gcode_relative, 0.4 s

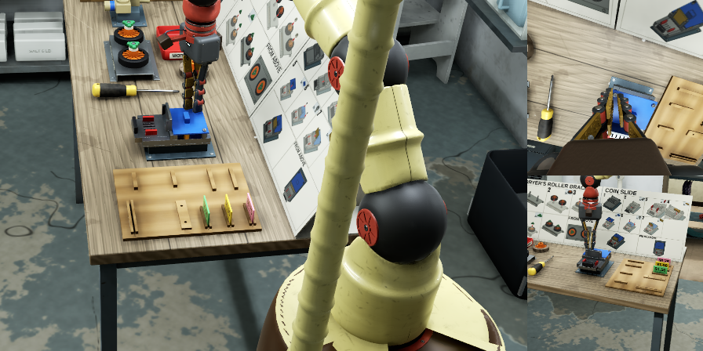R 757 -98 80, 0 0 -100, -100 1 0, 8. Base. Camera -655 734 1113, 65 -48 -60, -53 -84 10

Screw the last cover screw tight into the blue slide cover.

G91 G1 X2.3 Y0.1 Z0.2 A0.0 B0.0 C-16.3 S6.1
